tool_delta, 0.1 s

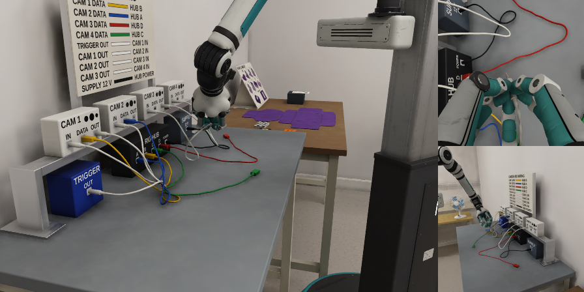R -24 249 1066, -4 75 66, 4 66 -75, 11, tips 0 -12 143, 8 -3 143, 10 10 144, -11 9 144, -9 -3 142. Base. Camera 401, 0 29 96, 100 0 0

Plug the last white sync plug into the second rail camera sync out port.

R478499488500476473489t500505498i494502497m492494495r509494495l504502498 B500500500
